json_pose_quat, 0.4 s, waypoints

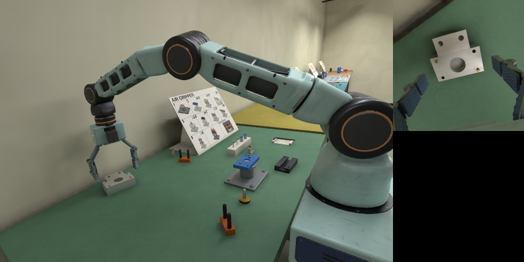R 683 126 60, -1 -1 -100, -28 -96 1, 122. Base. Camera 36 484 400, 59 -75 -30, -80 -59 -8
{"arm": {"position": [0.683, 0.126, 0.060], "rotation": [0.003, 0.990, -0.140, -0.004], "gripper": 0.122}, "base": [0.000, 0.000, 0.000]}

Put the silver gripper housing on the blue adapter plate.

{"arm": {"position": [0.683, 0.127, 0.023], "rotation": [0.000, 0.990, -0.144, -0.002]}}
